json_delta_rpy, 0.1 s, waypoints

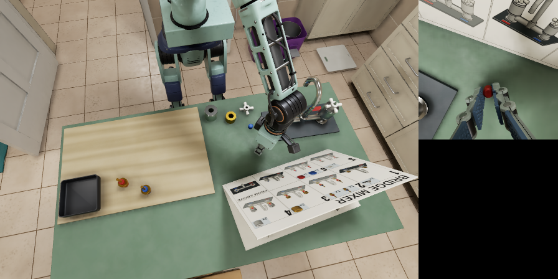R 569 158 913, 0 0 -100, 67 -75 0, 17. Base. Camera 804 -84 1639, -39 8 -92, 20 98 1

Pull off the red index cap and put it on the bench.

{"arm": {"position": {"x": 0.1, "y": 0.8, "z": -9.3}, "rotation": {"roll": -0.1, "pitch": -0.3, "yaw": 0.7}, "grip": 0.20}, "base": {"forward": -0.3, "left": -0.4, "turn_left": 0.0}}
